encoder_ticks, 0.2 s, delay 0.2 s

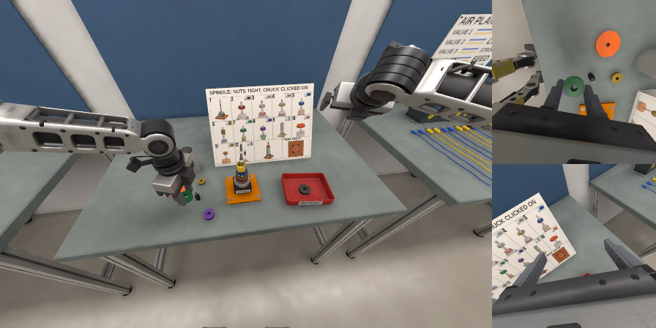R joints 89 57 -83 115 44 -83 -104, 547 -278 285, 73 -23 -65, -30 -95 0, 110. L joints 98 45 -116 114 87 -69 148, 390 178 98, 0 0 -100, 98 -18 0, 39. Torso joints 483. Base. Head 0 46. Camera 120 0 508, 70 0 -72, 0 -100 0
3064,2701,1108,3358,2554,1103,859,110,3166,2559,725,3347,3035,1262,3736,39,483,0,0,2048,2048,2571

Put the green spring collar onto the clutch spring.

3063,2701,1108,3358,2554,1103,860,110,3230,2439,816,3253,3167,1169,3754,26,484,0,0,2048,2046,2570
